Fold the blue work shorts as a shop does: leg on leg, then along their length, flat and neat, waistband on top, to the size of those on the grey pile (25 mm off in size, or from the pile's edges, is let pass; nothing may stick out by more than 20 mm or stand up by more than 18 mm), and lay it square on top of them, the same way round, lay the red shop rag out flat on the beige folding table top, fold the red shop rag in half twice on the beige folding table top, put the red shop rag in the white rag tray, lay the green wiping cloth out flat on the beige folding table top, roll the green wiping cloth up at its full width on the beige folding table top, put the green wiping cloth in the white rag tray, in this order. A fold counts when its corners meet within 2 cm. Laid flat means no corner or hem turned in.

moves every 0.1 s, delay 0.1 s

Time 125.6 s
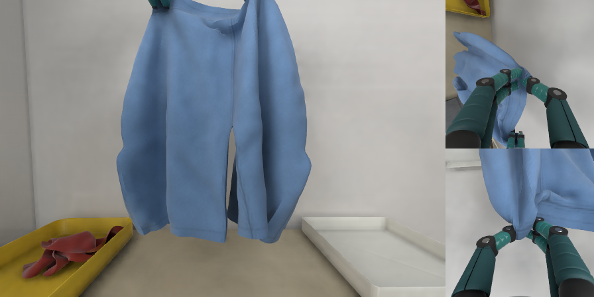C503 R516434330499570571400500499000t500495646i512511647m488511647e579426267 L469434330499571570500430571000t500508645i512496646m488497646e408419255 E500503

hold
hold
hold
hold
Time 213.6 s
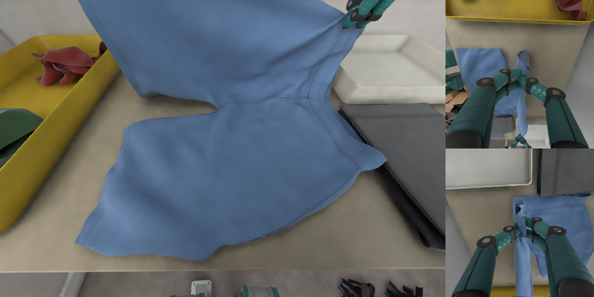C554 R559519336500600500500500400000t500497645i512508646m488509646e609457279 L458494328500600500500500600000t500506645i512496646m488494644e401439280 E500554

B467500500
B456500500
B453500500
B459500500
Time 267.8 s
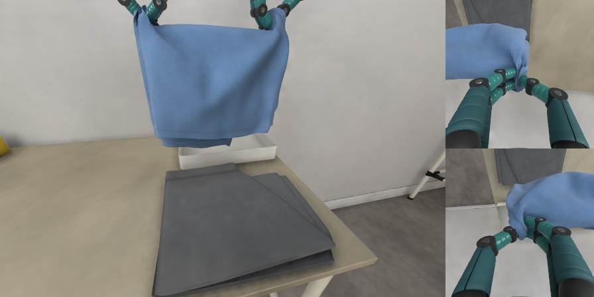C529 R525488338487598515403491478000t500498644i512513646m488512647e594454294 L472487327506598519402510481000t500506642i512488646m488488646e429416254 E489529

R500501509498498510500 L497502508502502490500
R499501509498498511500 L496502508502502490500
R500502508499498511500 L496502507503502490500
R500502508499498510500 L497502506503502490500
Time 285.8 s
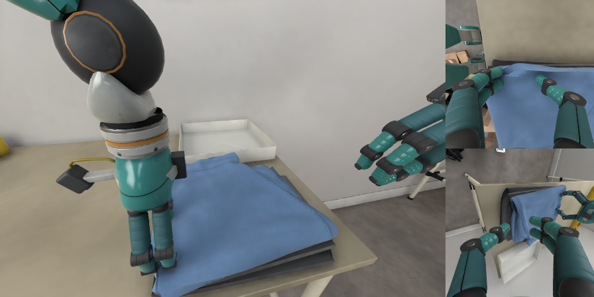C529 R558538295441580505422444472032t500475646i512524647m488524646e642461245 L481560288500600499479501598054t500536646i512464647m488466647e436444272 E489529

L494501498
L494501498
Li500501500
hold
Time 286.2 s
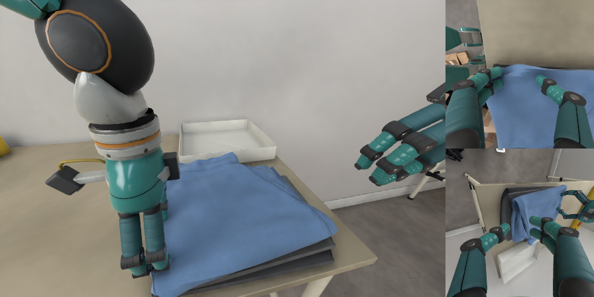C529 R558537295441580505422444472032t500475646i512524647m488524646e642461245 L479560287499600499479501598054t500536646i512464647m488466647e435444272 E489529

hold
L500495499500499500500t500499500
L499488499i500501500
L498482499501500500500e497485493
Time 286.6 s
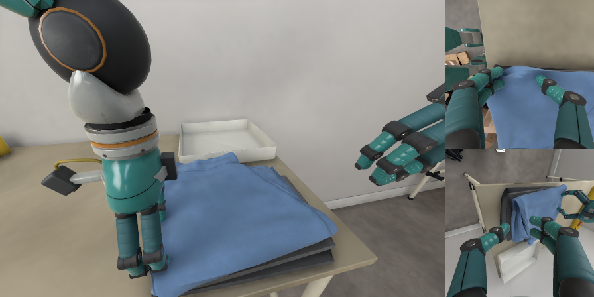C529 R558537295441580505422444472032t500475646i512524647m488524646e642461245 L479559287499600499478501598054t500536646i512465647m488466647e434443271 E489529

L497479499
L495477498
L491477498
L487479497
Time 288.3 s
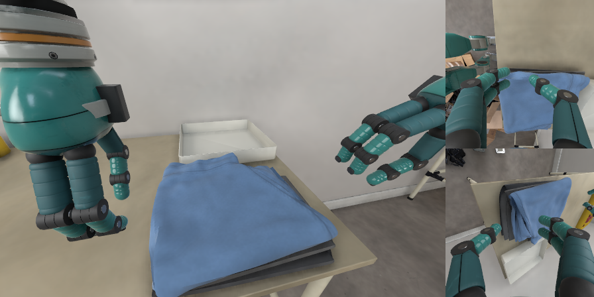C529 R554538298445583506417446482065t500458646i512541647m488541647e641466248 L471541284499600500478500598031t500524645i512476647m488476647e423430261 E489529

R483502516494513494500 L504502498t500488497i500510498m500509498
R482501515494513494500t500499500 L504502498t500505502i500498501m500498501
R482500515493513494500 L504503498
R482501515493513494500 L504503498
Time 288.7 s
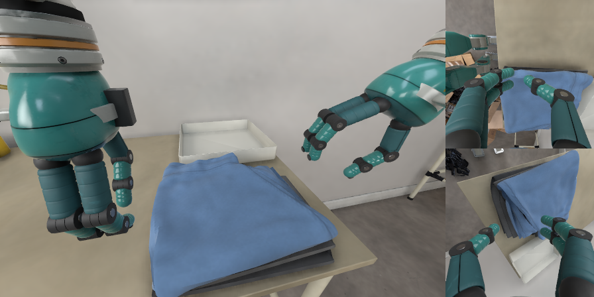C529 R547538305454588507412453503069t500456646i512543647m488543647e637477259 L472542283499600500478500598018t500517644i512482646m488482645e425430262 E489529

R482501515494513494500 L504503498
R482502515494512494500 L504503498
R481503515493512494500 L505504498
R481503514493513493500 L505505498
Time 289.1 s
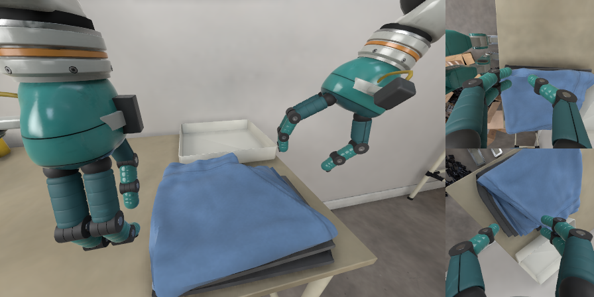C529 R539539312463593506410463525070t500456646i512543647m488543647e627485271 L474544283499600500478500598026t500522646i512479646m488479646e427431263 E489529

R481502514495513493500 L505505499e506500503
R480502514496513494500 L504504499
R480505513497514494500 L504504499
R481507513497514493500 L504504499
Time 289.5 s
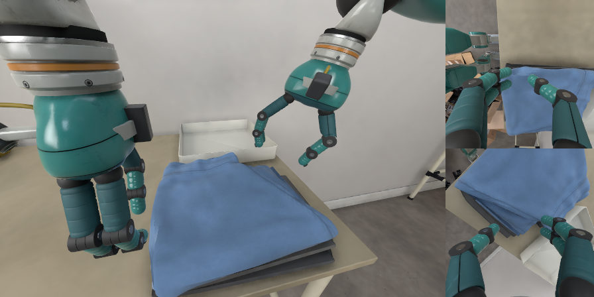C529 R530540318474596504414475545070t500456646i512543647m488543647e615489283 L476545282499600500478500598026t500522646i512479646m488479646e429431265 E489529

R482509513497514493500 L504505499
R482510514498514493500 L504506499500500499500
R482512513498513493500 L505507499
R481512513497513493500 L504508500
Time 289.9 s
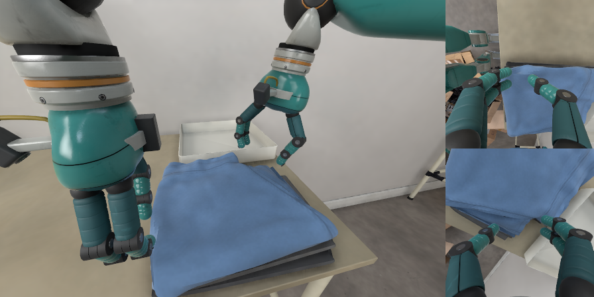C529 R522544324486599504424486564070t500456646i512543647m488543647e601491291 L478548282500600500478500598026t500522646i512479646m488479646e431433266 E489529

R481512513497513494500 L504507500
R482513511498513494500 L504507500
R485513510498512494500 L504507500
R487510509498509495500 L503506500e508502502
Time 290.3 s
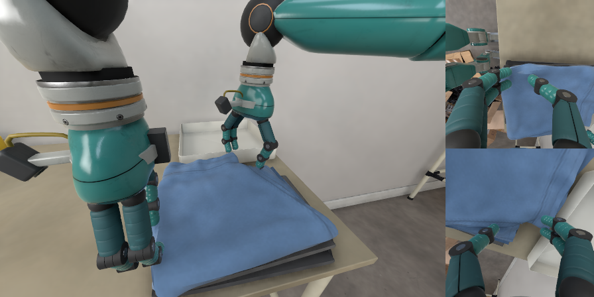C529 R515550329496600502437496578070t500456646i512543647m488543647e586494296 L480551282500600500479500598026t500522646i512479646m488479646e433435268 E489529

R490507507499506497500 L502504500
R495503504500503499500
R499502501
hold
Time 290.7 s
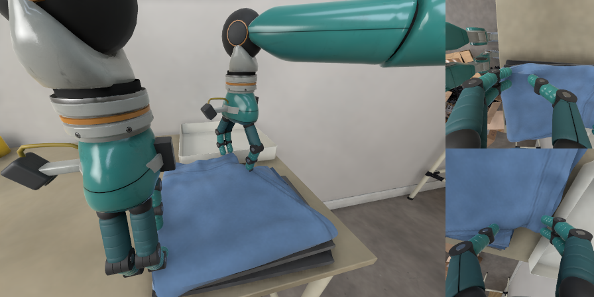C529 R511553331500600500444500583070t500456646i512543647m488543647e578495297 L481553282500600500479500598026t500522646i512479646m488479646e436436268 E489529

hold
R500501500 L500501500
R500503500 L500503500
R500505500 L500505500
R500505500 L500506499
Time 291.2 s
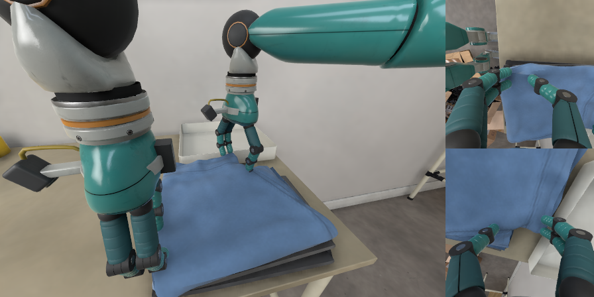C529 R511554331500600500444500583070t500456646i512543647m488543647e578495297 L481554282500600500479500598026t500522646i512479646m488479646e436436269 E489529

R500505500 L500506499
R499504500 L501505499
R499504500 L501505500
R500505501 L500505500
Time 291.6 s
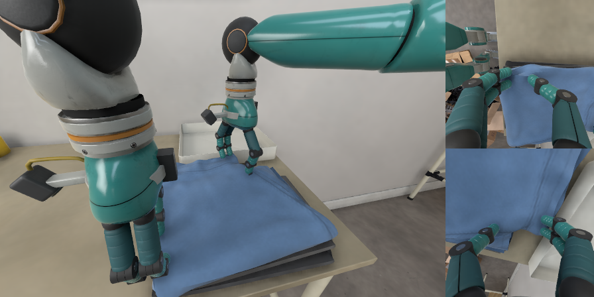C529 R511556331500600500444500583070t500456646i512543647m488543647e577496297 L481556281500600500479500598026t500522646i512479646m488479646e437438269 E489529

R500506500 L500506500
R500505499 L500506500
R500505500501500499500 L499505500
R500505500 L499505500
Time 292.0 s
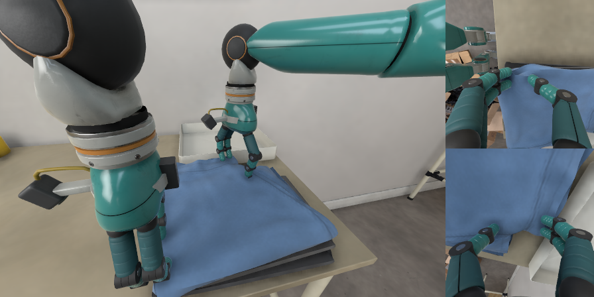C529 R511558331500600500444500583070t500456646i512543647m488543647e577497296 L481558281500600500479500598026t500522646i512479646m488479646e437440270 E489529

R500505500 L500505500
R501505500 L500505500
R501504500 L500505500500500501500
Lm500499501
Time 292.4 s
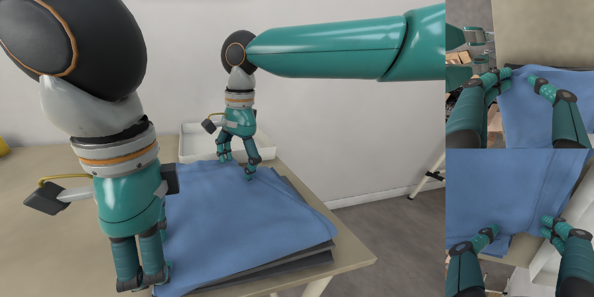C529 R511560331501600501444500583070t500456646i512543647m488543647e577498296 L481560281500600500479500598026t500522646i512479646m488479646e438441271 E489529

R500501501 L499501500
hold
Lm500498501
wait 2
R501500501
R503500502500501501500t500500499
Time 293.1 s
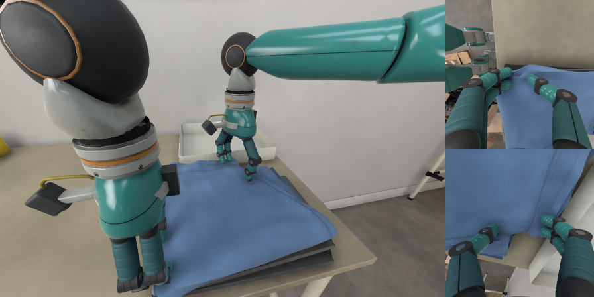C529 R511561332501600501444500583070t500456646i512543647m488543647e577498296 L481561281500600500479500598026t500522646i512479646m488480646e438442271 E489529

R504500502
R504500501 Lt500501499m500497501
R504500501t500499500
R504501501
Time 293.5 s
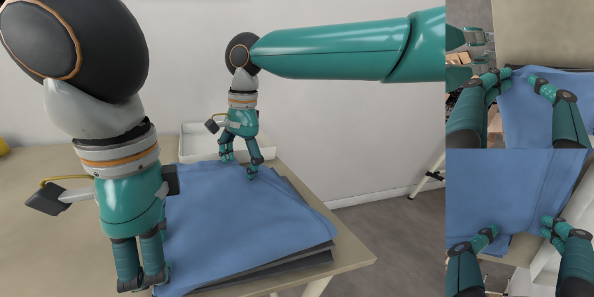C529 R513561332500600501445499583069t500456645i512543647m488543647e578498296 L481561281500600500479500598026t500522646i512479646m488479646e438442271 E489529

R502501501
Lm500499501
Lt500497499i500503499m500503499
Rt500500501 Lt500492498i500506498m500506498
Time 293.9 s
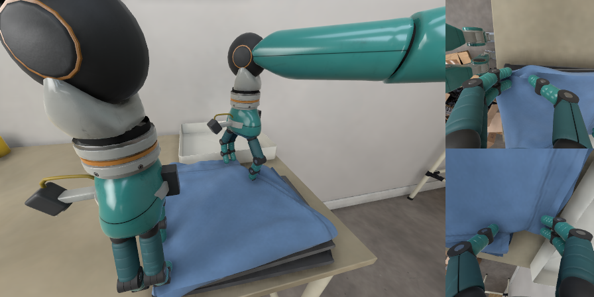C529 R514561333500600501444499583070t500456645i512543647m488543647e579498296 L481561281500600500479500598027t500523645i512479646m488479646e438442271 E489529

R500499500t500504501i500496500m500496500 L500500500t500491498i500507498m500507498
R500492500t500505500i500495500m500495500 L500493500t500498500i500501500m500501500
R500483500499499500500t500505500 L499484500t500511502i500489502m500489502
R502476498499496500500t500505500i500495500m500495500 L498478500500501499500t500519502i500482502m500482502e492483492
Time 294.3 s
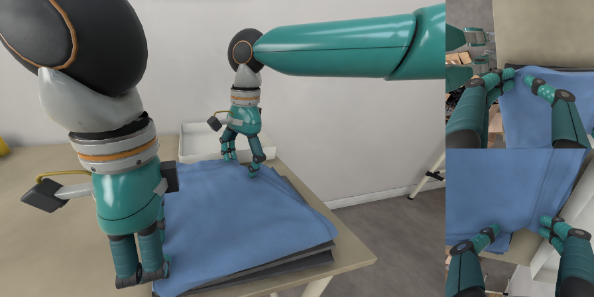C529 R514558332500600501444499583064t500459646i512540647m488540647e579498296 L481558281499600500479500598016t500516643i512484645m488484645e438441271 E489529

R504473496500493500500t500505500i500495500m500495500e507483504 L496476499t500517502i500483501m500483501
R507473492500489500500t500511498i500491499m500491499 L493477498
R511473490500485500500t500502500i500498500m500498500 L489478497i500495500
R515478486499484500500 L485481496
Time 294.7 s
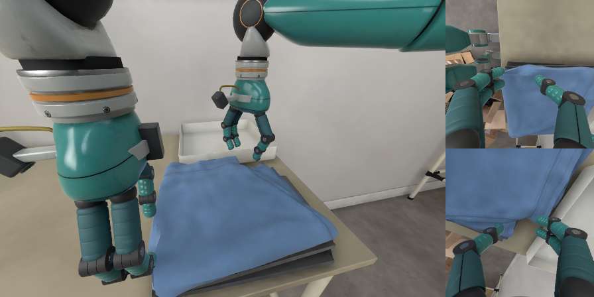C529 R516546330500600501434499575049t500467645i512533646m488533646e583491297 L478548281500600500480500598051t500535646i512466647m488466647e433433266 E489529

R518479484499484500500 L483482497
R519481482500484500500m500501500 L482484497
R519484480500485500500 L482486496
R517487481499485500500 L483488495e485490487
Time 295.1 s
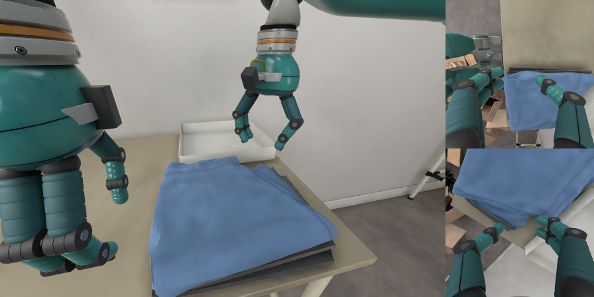C529 R524537323499600501417499556053t500465646i512534647m488534647e592486295 L471540279500600500479500598053t500535646i512466647m488465646e424428261 E489529

R514488483499484499500 L485489496
R513489482499484499500 L486490497
R512488482500485500500 L486489497
R511489481500485500500 L486490497
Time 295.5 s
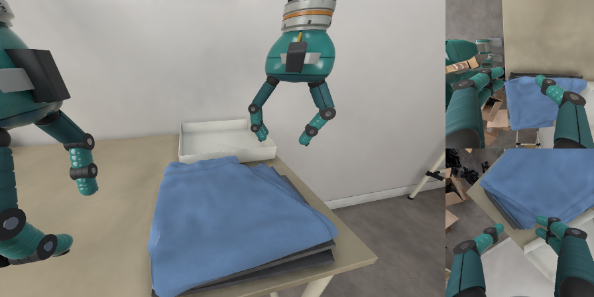C529 R531531314500600500406500535053t500465646i512534647m488534647e600483293 L464535277500600500480500598053t500535646i512466647m488465646e417424255 E489529

R511489480500484500500 L487491498
R511491479499484500500 L487492498e484500489
R511492479499485500500 L487492498e480505488
R510493478499485500500 L487493498
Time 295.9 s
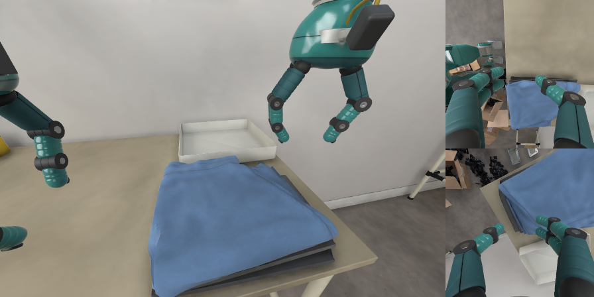C529 R536527305499600500401499511053t500465646i512534647m488534647e607480289 L458531276500600500479500598053t500535646i512466647m488465646e410423249 E489529

R509493478500485500500 L487493498
R509497477499486499500 L488497497
R508496479500487500500 L489496498
R506498483500489500500 L491497499
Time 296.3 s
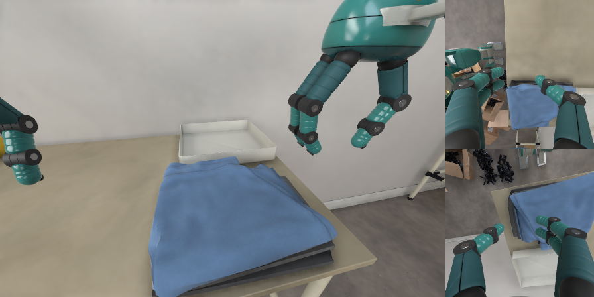C529 R536522295500600500401500490053t500465646i512534647m488534647e609474284 L449526276500600500481500598053t500535646i512466647m488465646e399421245 E489529

R504500488499492500500 L493498499
R502500494499496500500
hold
hold
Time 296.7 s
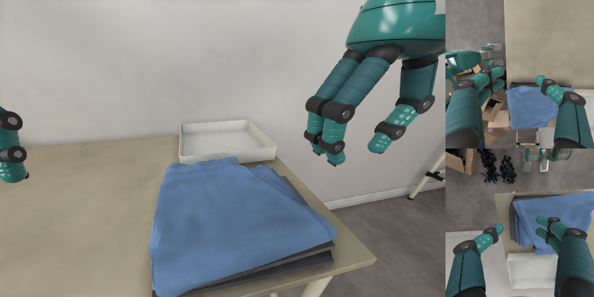C529 R538521290499600500402499480053t500465646i512534647m488534647e611474282 L446525275500600500481500598053t500535646i512466647m488465646e396421242 E489529

hold
hold
R499502501500503500500t500505500i500495500m500495500
R499504503500507500500
R498507504500510500500t500505500i500495500m500495500
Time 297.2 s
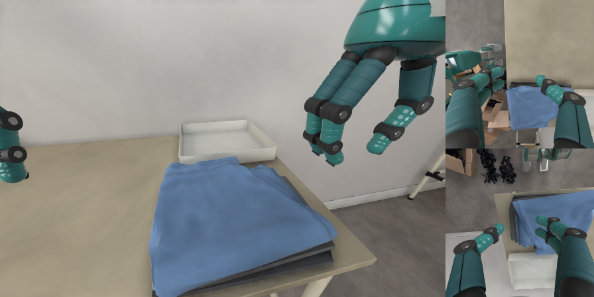C529 R538522291499600500401499483049t500466646i512533647m488533647e611474282 L446525275500600500481500598053t500535646i512466647m488465646e396421242 E489529

R496509505500513500500i500498500m500498500
R496510505500515500500t500511497i500492498m500492498
R497510505500516500500t500504499i500497499m500497499
R496511505500517500500t500510497i500492498m500492498
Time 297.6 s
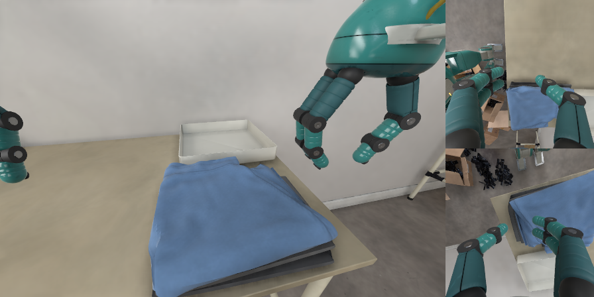C529 R536526293499600500400499504036t500474645i512527646m488527646e610476283 L446525275500600500481500598053t500535646i512466647m488465646e396421243 E489529

R495512505500517499500t500496501i500502501m500502501
R496512506501516499500
R497512506501516500500
R497512505500516500500t500497501
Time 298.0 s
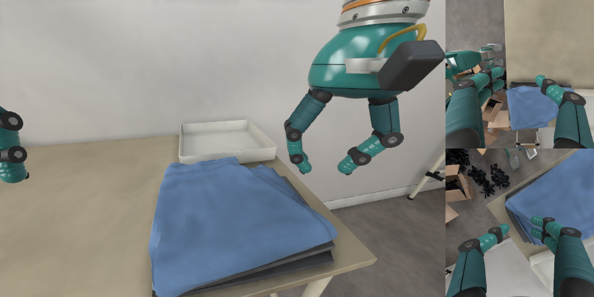C529 R534531295500600500404500529036t500473645i512526646m488526646e608479284 L446525275500600500481500598053t500535646i512466647m488465646e396421243 E489529

R497513504500517500500 L500500499
R497513504500517500500
R497513504500516500500
R497513505500516500500
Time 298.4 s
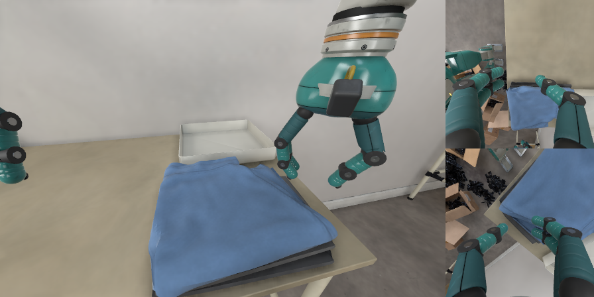C529 R533537297501600500415501553039t500471645i512527646m488527646e606483285 L446525275500600500481500598053t500535646i512466647m488465646e396421242 E489529

R498513505501516500500
R498514504501516500500
R497515503500516500500
R497514503500516500500
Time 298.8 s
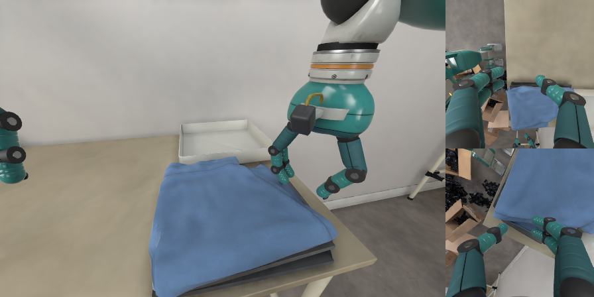C529 R532543299501600500431500572039t500471645i512527646m488527646e605487285 L446525275500600500481500598053t500535646i512466647m488465646e396421242 E489529

R498512503500514500500e499505501
R499510502500511501500
R499507502501508500500
R499503501501504500500
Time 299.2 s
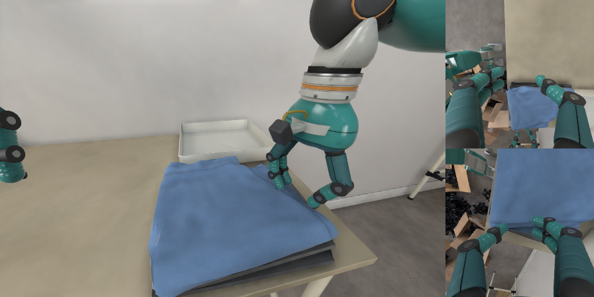C529 R535551301500600500445500584039t500471645i512527646m488527646e608493286 L450528275500600500479500598053t500535646i512466647m488465646e400425242 E489529

hold
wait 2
R500501500
R500504500
R500506500
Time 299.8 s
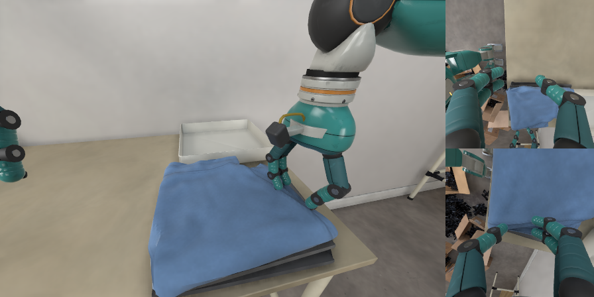C529 R534552301500600500447500585039t500471645i512527646m488527646e607494286 L450528275500600500479500598053t500535646i512466647m488465646e400424241 E489529

R501506500
R501505500
R500505500
R500506500
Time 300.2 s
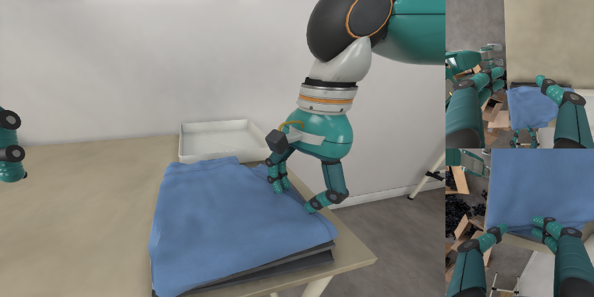C529 R534554301500600500447500585039t500471645i512527646m488527646e608495286 L450528275500600500479500598053t500535646i512466647m488465646e400424241 E489529

R500506500
R500506500
R500506500
R500506500
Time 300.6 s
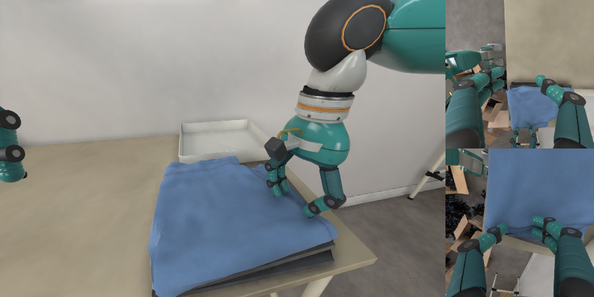C529 R535557301500600500447500585039t500471645i512527646m488527646e607497285 L450528275500600500479500598053t500535646i512466647m488465646e400424241 E489529

R500505500
R500506500
R500506500
R500506500
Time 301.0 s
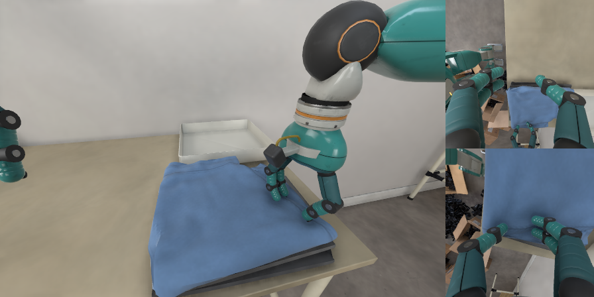C529 R535559301500600500447500585039t500471645i512527646m488527646e607498285 L450528275500600500479500598053t500535646i512466647m488465646e400424241 E489529

R500505500
hold
Rm500502501
Rt500499500
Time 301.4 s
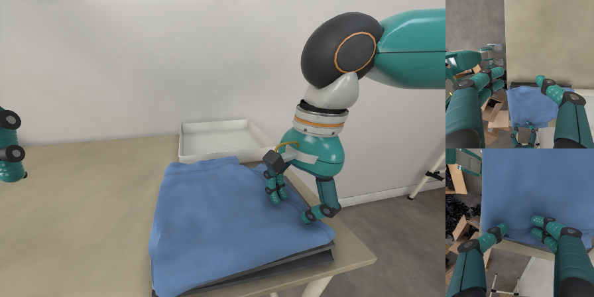C529 R534561301500600501447500585039t500472645i512527646m488528647e607499285 L450528275500600500479500598053t500535646i512466647m488465646e400424241 E489529

Ri500501500
R501501500
hold
R502502501i500501501
R503503501
R503503501i500502501
R504503501499501500500t500498501
